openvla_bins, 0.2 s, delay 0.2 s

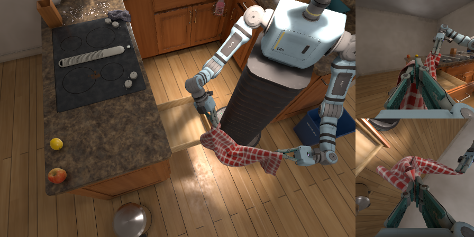R 182 20 952, 49 71 50, 73 -2 -68, 2. L 461 160 882, -99 -9 -7, 6 -89 45, 2. Camera 1970, 0 -44 -90

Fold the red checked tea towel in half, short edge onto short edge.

138 134 132 146 147 139 0 123 126 136 128 128 128 0
